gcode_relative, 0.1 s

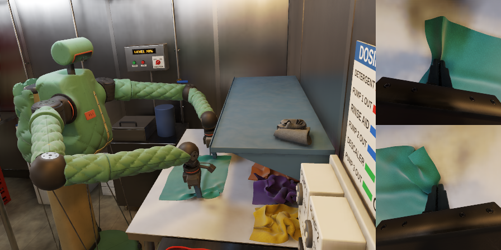R 782 -267 924, 12 13 -98, 19 -98 -11, 2. L 773 104 922, 10 1 -99, 7 -100 0, 2. Base. Camera 1104 -1336 1646, -29 89 -34, 96 28 -8

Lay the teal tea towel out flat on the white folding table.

T1 G91 G1 X0.4 Y-2.7 Z0.1 A-0.3 B-0.1 C0.0 S0.0
T2 G91 G1 X0.0 Y0.0 Z0.0 A0.0 B0.0 C0.0 S0.0
